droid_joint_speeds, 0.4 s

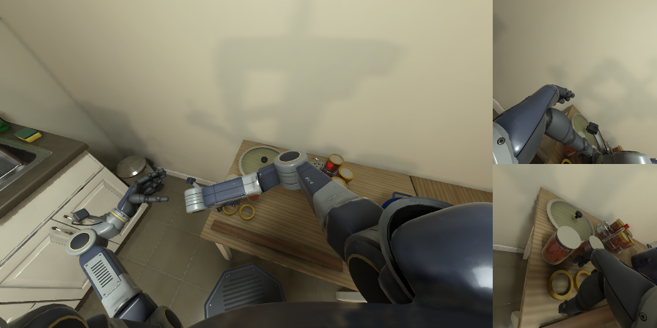R joints -4 60 -101 73 42 -103 146, 424 -12 73, 0 0 -100, 49 -87 0, 87, tips 15 -4 124, 24 98 126, 6 98 126, -10 40 66, -22 39 60. L joints 18 0 19 95 86 -80 3, 453 195 255, 17 -98 -7, -98 -17 0, 96, tips 15 12 123, 21 -106 124, 4 -106 125, -12 -107 121, -27 -103 103. Torso joints 689. Base. Camera 106 -16 743, 60 -14 -79, -23 -97 0

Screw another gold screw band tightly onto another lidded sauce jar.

[-0.02, -0.05, -0.02, -0.08, -0.04, 0.07, -0.01, 0.09, 0.000, 0.000, 0.000, 0.000, 0.000, 0.000, 0.000, 0.000, 0.000, 0.000, 0.000, 0.000, 0.000, 0.000, 0.000, 0.00, 0.00, 0.00, 0.00, 0.00, 0.00, 0.00, 0.00, 0.000, 0.000, 0.000, 0.000, 0.000, 0.000, 0.000, 0.000, 0.000, 0.000, 0.000, 0.000, 0.000, 0.000, 0.000, 0.000, 0.000, 0.000, 0.000]
